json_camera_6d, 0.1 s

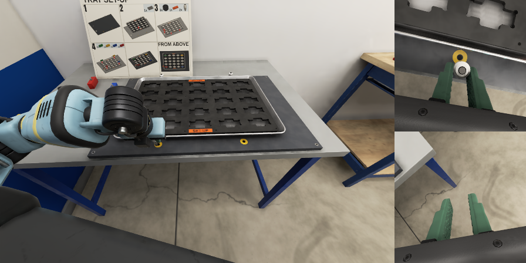R 547 105 301, 22 27 94, 90 31 -30, 24. L -143 25 481, -1 31 95, 100 -3 2, 21. Base. Camera 432, 0 -68 -73
{"right": {"position": [0.547, 0.105, 0.301], "rotation": [0.368, -0.914, 0.174, 0.903, 0.307, -0.300], "gripper": 0.024}, "left": {"position": [-0.143, 0.025, 0.481], "rotation": [-0.041, -0.949, 0.314, 0.999, -0.035, 0.024], "gripper": 0.021}, "base": [0.000, 0.000, 0.000]}

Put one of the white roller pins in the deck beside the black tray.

{"right": {"position": [0.547, 0.105, 0.301], "rotation": [0.368, -0.914, 0.174, 0.903, 0.307, -0.300], "gripper": 0.024}, "left": {"position": [-0.143, 0.018, 0.496], "rotation": [-0.033, -0.951, 0.306, 0.999, -0.029, 0.018], "gripper": 0.014}, "base": [0.000, 0.000, 0.000]}
